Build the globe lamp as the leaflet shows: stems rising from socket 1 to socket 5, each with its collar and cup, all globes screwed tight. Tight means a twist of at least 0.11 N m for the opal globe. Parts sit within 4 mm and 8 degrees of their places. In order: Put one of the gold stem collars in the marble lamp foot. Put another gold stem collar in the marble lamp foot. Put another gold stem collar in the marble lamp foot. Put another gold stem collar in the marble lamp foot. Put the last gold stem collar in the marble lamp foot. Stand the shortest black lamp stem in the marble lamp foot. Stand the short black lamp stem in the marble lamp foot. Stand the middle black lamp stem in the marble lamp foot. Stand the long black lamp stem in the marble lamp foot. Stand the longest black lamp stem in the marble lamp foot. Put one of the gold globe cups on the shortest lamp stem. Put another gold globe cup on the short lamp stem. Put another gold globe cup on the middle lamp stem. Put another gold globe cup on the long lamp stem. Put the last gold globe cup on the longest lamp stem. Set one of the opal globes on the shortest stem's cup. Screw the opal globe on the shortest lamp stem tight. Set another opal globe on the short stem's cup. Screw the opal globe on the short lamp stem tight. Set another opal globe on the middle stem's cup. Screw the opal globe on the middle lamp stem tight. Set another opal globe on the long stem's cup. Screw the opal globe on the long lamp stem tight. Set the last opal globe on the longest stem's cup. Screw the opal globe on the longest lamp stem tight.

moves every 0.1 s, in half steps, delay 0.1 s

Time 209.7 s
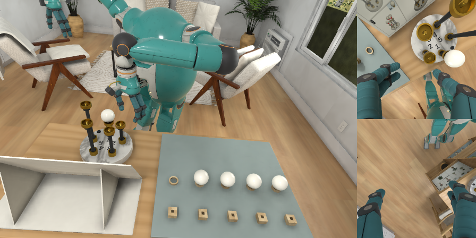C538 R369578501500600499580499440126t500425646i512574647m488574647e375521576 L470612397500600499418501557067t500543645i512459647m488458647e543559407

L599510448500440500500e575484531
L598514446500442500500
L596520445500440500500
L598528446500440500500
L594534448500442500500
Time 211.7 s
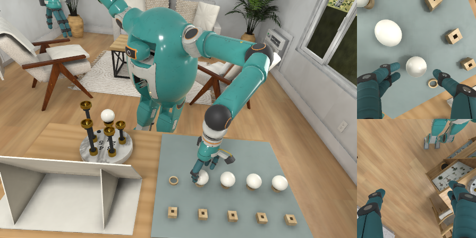C538 R369578501500600499580499440126t500425646i512574647m488574647e375522576 L535642362500600500434500425067t500543645i512459647m488458647e574561421

L500522500e494498497
L499510499e499504499
hold
hold
hold
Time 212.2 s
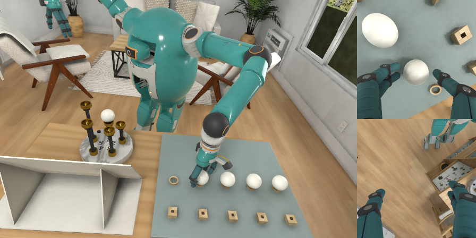C538 R369578501500600499580499440126t500425646i512574647m488574647e375521576 L534648362500600500434500425067t500543645i512459647m488458647e573562420

L501500501500502500500t500496500i500504500m500504500
L501500501t500488500i500512500m500512500
Lt500488500
L500500500500498500500t500493500i500507500m500507500
Lt500496499i500503499m500503499
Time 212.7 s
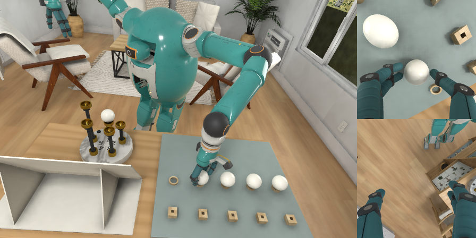C538 R369578501500600499580499440126t500425646i512574647m488574647e375521576 L535647362500600500433500425051t500534645i512467647m488466647e573562420

Lt500492499i500506499m500506499
Lt500488497i500509498m500509498
L500498500m500509498
L500488500t500487497i500510498m500510498
L500476500t500488497m500510498
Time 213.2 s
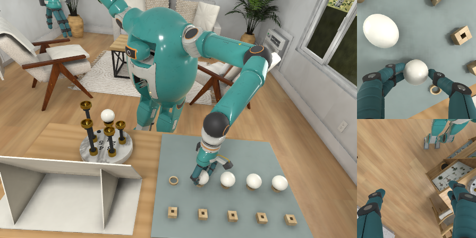C538 R369578501500600499580499440126t500425646i512574647m488574647e375521576 L535647362500600500434500425045t500531645i512470646m488469647e573562420

L496464504500494500500
L487454507500486500500
L463446519500472500500
L437444532500456500500
L418446541500446500500
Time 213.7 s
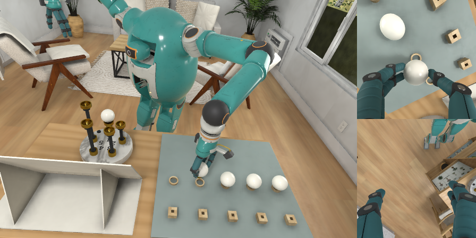C538 R369578501500600499580499440126t500425646i512574647m488574647e375521576 L531637364500600500444500417044t500531645i512470646m488469647e574558421

L407450547501442501500
L401452549501440501500
L401456549501440499500
L399456551501440499500e451496472
L399458551501440501500e446492471
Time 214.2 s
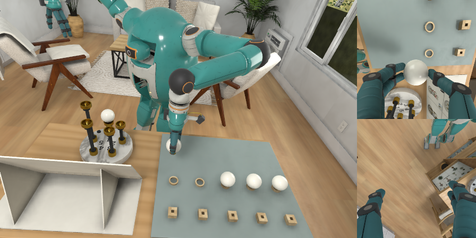C538 R369578501500600499580499440126t500425646i512574647m488574647e375521576 L508624376500600499489499401044t500531645i512470646m488469647e568557417

L399458551501438501500
L401460552503438500500
L399458551501440501500
L399464551500440500500
L405472548500444500500
